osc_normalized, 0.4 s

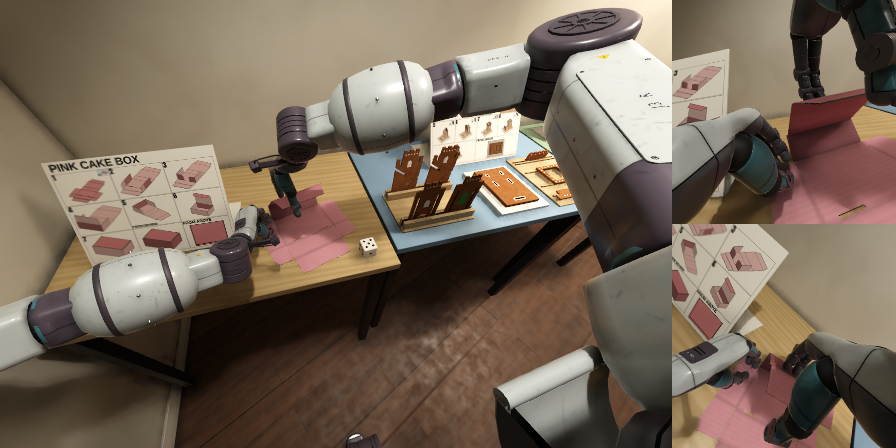R 682 -56 143, -16 -3 -99, 97 19 -16, 94, tips 21 1 153, 29 115 154, 5 115 154. L 710 26 28, 41 -37 -83, -91 -18 -37, 14, tips 21 -41 153, 30 -75 154, 6 -76 155. Base. Camera 149 -24 642, 62 -20 -76, -31 -95 0

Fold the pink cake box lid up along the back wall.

[-0.098, -0.024, -0.043, 0.009, -0.022, -0.001, -0.57, 0.000, 0.000, 0.000, 0.006, 0.001, 0.000, 0.000, 0.000, 0.000, 0.000, 0.000, 0.000, 0.000, 0.000, 0.000, 0.53, 0.000, 0.000, 0.000, 0.000, 0.000, 0.000, 0.000, 0.000, 0.000, 0.000, 0.000, 0.000]
